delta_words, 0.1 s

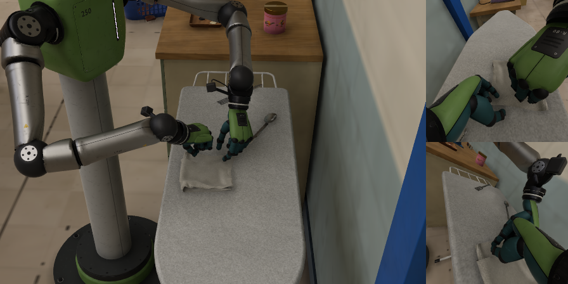R -57 1013 1234, 6 98 18, 73 -17 66, 0, tips 14 37 124, 18 49 125, 7 44 68, -10 41 61, -22 40 55. L 19 1025 1244, -42 91 1, -38 -19 90, 17, tips 15 -24 124, 15 -69 126, 7 -43 74, -10 -40 66, -21 -39 60. Camera 1924, -1 62 78, 100 1 0

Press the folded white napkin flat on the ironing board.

R right 3 down 5 away 3 tipaway 0t500504499i500501500m500500500r500500500l501500500 L down 2 away 1 tipaway 0 open 1t500500500i500500500m500500500l500500500
